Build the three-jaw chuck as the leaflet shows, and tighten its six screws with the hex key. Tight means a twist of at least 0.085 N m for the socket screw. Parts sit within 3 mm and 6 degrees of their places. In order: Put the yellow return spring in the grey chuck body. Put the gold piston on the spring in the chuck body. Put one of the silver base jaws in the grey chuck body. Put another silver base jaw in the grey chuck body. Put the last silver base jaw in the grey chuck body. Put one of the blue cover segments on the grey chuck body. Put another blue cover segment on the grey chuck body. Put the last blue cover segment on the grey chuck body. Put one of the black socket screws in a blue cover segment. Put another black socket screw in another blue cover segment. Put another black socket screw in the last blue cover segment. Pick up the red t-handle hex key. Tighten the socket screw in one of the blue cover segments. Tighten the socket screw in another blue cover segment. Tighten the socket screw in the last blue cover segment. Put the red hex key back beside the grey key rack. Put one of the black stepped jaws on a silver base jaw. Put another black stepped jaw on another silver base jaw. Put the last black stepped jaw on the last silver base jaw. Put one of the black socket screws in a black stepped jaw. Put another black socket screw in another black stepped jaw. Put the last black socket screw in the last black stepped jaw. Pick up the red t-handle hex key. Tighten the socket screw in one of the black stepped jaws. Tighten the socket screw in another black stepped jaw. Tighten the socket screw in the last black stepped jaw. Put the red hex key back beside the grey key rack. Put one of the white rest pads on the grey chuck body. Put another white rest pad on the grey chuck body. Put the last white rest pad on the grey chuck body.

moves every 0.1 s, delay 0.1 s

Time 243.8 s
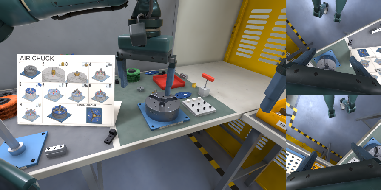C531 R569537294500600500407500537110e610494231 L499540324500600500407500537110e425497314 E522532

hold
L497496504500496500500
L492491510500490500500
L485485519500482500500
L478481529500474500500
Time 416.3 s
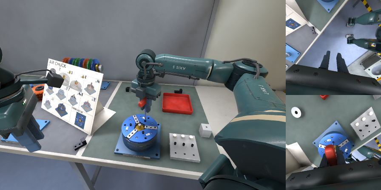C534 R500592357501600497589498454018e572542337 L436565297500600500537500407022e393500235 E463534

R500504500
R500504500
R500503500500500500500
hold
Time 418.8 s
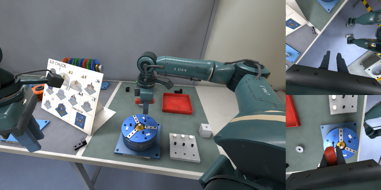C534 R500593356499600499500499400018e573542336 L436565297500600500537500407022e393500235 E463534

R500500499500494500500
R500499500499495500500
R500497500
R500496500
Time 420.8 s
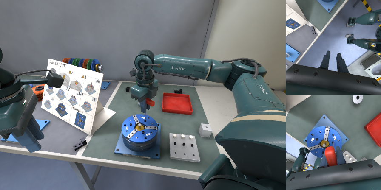C534 R500592357503600500558499581018e571541337 L436565297500600500537500407022e393500235 E463534

R500500500500449500500
R500501500500468500500
R500503500500488500500
R500504500
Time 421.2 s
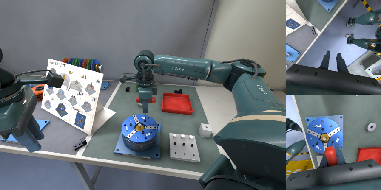C534 R500592357503600501494500600018e571542337 L436565297500600500537500407022e393500235 E463534

R500504500
R500502500500500500500
hold
hold
R500501500500523500500e501497500
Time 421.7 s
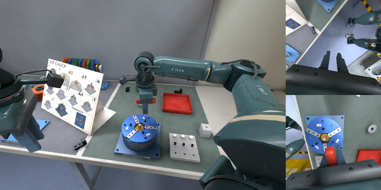C534 R500593357503600501493499600018e571542337 L436565297500600500537500407022e393500235 E463534

R500501500500546500500
R501502500499557500500
R501501500499557500500
R501501500500557500500
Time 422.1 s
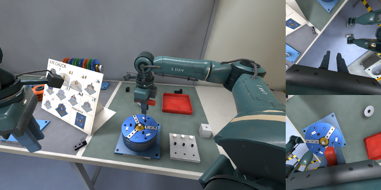C534 R500593357502600499554499584018e571542337 L436565297500600500537500407022e393500235 E463534

R501501500500554499500
R501501500500542499500
R501501500500528500500e501497500
R501501500500520500500
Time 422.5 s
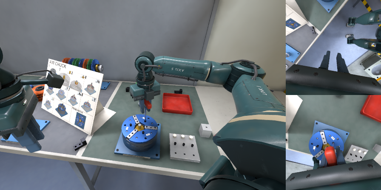C534 R500593357502600498593499536018e571543337 L436565297500600500537500407022e393500235 E463534

R501501500500518500500
R500501500500518499500
R500501500500518499500
R501501500500518499500
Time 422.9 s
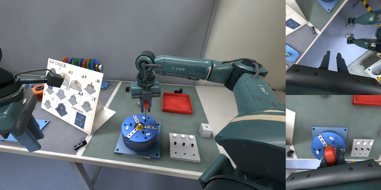C534 R500593357502600498600499508018e572541337 L436565297500600500537500407022e393500235 E463534

R501501500500518500500
R501501500500518500500
R501501500500518500500
R501501500500518499500
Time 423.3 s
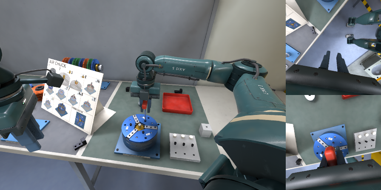C534 R500593356501600497598499479018e572542337 L436565297500600500537500407022e393500235 E463534

R501500500500518499500
R501500500500518499500
R501501500500518500500
R501501500500518500500
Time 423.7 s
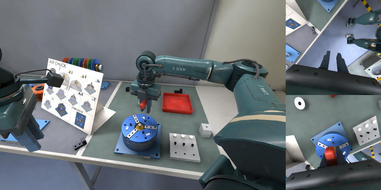C534 R500593356501600497590498456018e572542337 L436565297500600500537500407022e393500235 E463534

R501501500500518499500
R501501500500518499500
R501501500500518499500
R501501500500518499500
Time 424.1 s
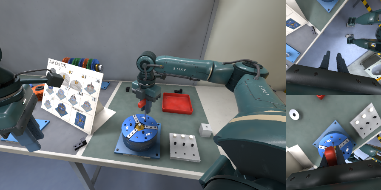C534 R500593356500600498575499434018e573542337 L436565297500600500537500407022e393500235 E463534

R501501500499518499500
R501501500499518499500e501497500
R501501499500518499500
R501501499500518499500
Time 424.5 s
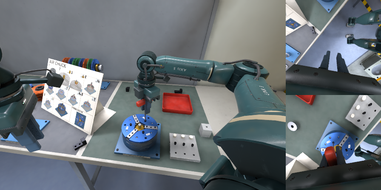C534 R500593356499600497555498417018e573542336 L436565297500600500537500407022e393500235 E463534

R501501499500517499500
R500501500499511499500
hold
hold
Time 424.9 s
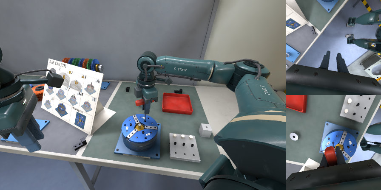C534 R500593356500600498535498406018e573542337 L436565297500600500537500407022e393500235 E463534

R501500499
R501500499500499500500
R501500499500496500500
R501500500500494500500
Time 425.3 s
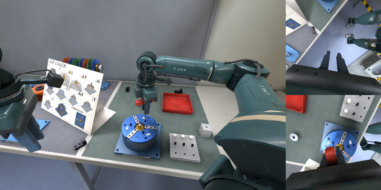C534 R500593356499600498536499407018e573542336 L436565297500600500537500407022e393500235 E463534

R500499500
R500497500499498499500
R500496500
R500495500500496500500
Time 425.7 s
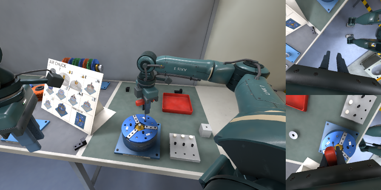C534 R501593356500600498540498409018e573542336 L436565297500600500537500407022e393500235 E463534

R500497500500478501500
R500499500500458501500
R500500501500449500500
R499500501501447500500
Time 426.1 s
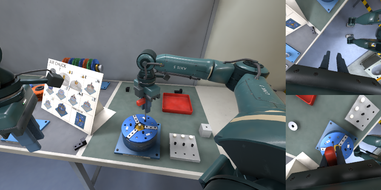C534 R501592356500600497567498425018e573542337 L436565297500600500537500407022e393500235 E463534

R499500501501446500500e499497501
R500500500500446500500
R500499500500446500500
R500500500500446500500
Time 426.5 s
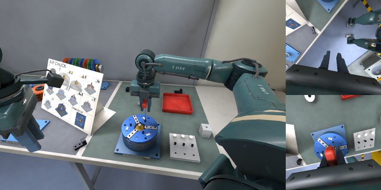C534 R500592356502600498600498494018e572541337 L436565297500600500537500407022e393500235 E463534

R499500500500446500500
R499500500500446500500
R499500500500446501500e501497500
R500500500500445501500
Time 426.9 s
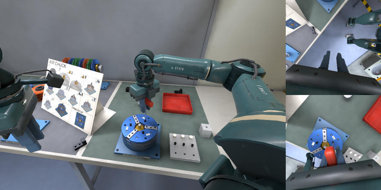C534 R500592356503600499575498566018e571542337 L436565297500600500537500407022e393500235 E463534

R500499500500445500500
R500499500500446500500
R499500500500446500500
R500501500500450500500
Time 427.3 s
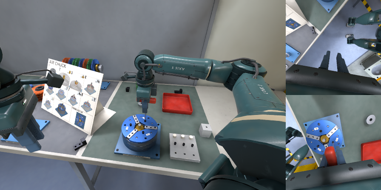C534 R500592356502600500506499600018e571541337 L436565297500600500537500407022e393500235 E463534

R500502500500467500500
R500503500
R500504500
R500504500500500500500
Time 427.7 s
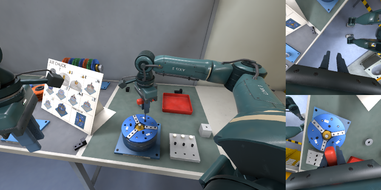C534 R500592356502600501458500591018e572542337 L436565297500600500537500407022e393500235 E463534

hold
hold
R500501500500523500500
R500501500500546500500e498498501
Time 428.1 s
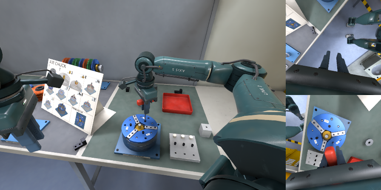C534 R500593357502600501461500592018e572542337 L436565297500600500537500407022e393500235 E463534

R500501500500557500500
R501501500499558500500
R501501501499558500500
R501501501500554499500
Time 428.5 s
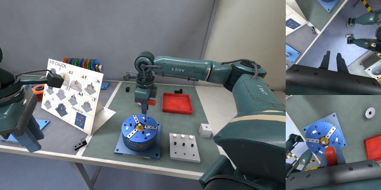C534 R500593356502600499550500587018e571542337 L436565297500600500537500407022e393500235 E463534

R500500501501541499500
R500500501501528499500
R500500500500520500500e501497500
R501501500500518500500
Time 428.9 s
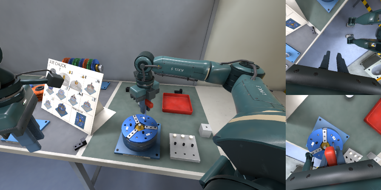C534 R500593357503600498584499555018e571542337 L436565297500600500537500407022e393500235 E463534

R501500500500518500500
R501500500500518500500
R500501500500518499500
R500501500500518499500
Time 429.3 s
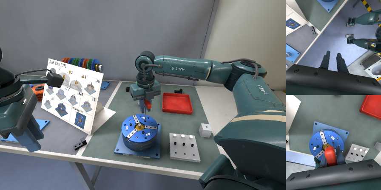C534 R500593356502600498595499530018e571542337 L436565297500600500537500407022e393500235 E463534

R501501500500518499500
R501500501501518500500
R501500500501518500500
R501500500500518499500
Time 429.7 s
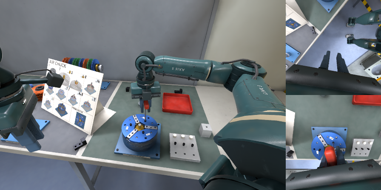C534 R500593356501600498600499504018e572542337 L436565297500600500537500407022e393500235 E463534

R501501500500518499500
R501501500500518500500
R501501500500518500500
R501500500500518499500
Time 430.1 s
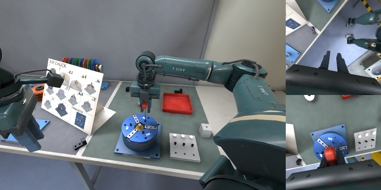C534 R500593356501600498598499478018e572542337 L436565297500600500537500407022e393500235 E463534

R501500500500518499500
R500501500500518499500
R500501500500518500500
R501501500500518500500e500497500
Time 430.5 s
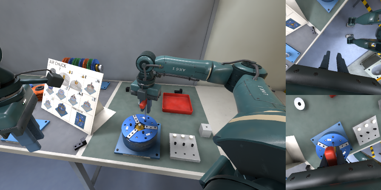C534 R500593356501600498590498456018e572542337 L436565297500600500537500407022e393500235 E463534

R501500500500518500500
R501500500500518499500
R501500500500518499500
R501501500500517499500
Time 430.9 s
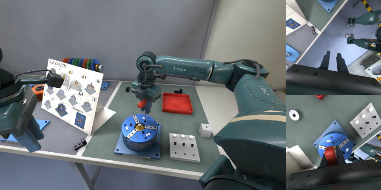C534 R500593356500600498575498434018e573542337 L436565297500600500537500407022e393500235 E463534

R501501500500510500500
hold
R500501500499500499500
hold
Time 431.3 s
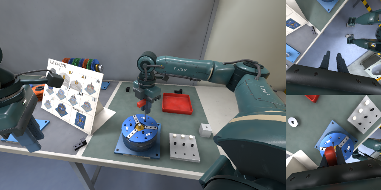C534 R500593356500600498566498425018e573542337 L436565297500600500537500407022e393500235 E463534

R500501500500500499500
hold
hold
R501501500500496500500
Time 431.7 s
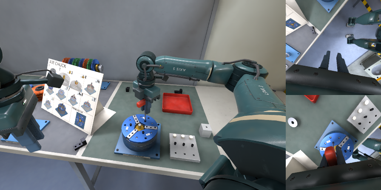C534 R500593356500600498566498425018e572542337 L436565297500600500537500407022e393500235 E463534

R501500500500494500500
R501499500500495500500
R500497500
R500496500
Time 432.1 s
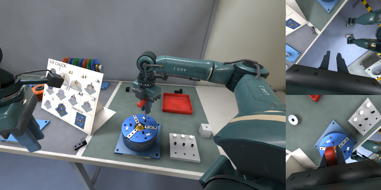C534 R501593356500600498570498429018e573542336 L436565297500600500537500407022e393500235 E463534

R499496500500496500500
R499497500500478500500
R500498500500458500500
R500500500500448500500
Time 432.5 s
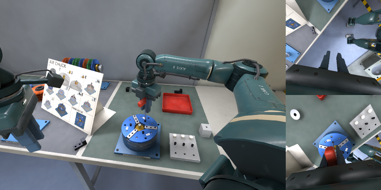C534 R501592356501600497589498454018e572542337 L436565297500600500537500407022e393500235 E463534

R500500501500447500500e499497501
R499500501500446500500
R499500500500446500500
R500500500500446500500
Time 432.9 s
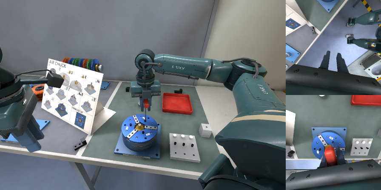C534 R500592357502600498598498520018e571541337 L436565297500600500537500407022e393500235 E463534

R500500500500445501500
R499500500500445501500
R499500500500446500500
R499500500500446500500e501498500
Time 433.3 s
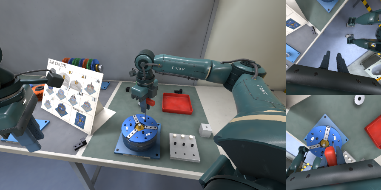C534 R500592357503600500546499589018e571542337 L436565297500600500537500407022e393500235 E463534

R500500500500446500500
R500499500500446500500
R500500499500446500500
R500500499500446500500
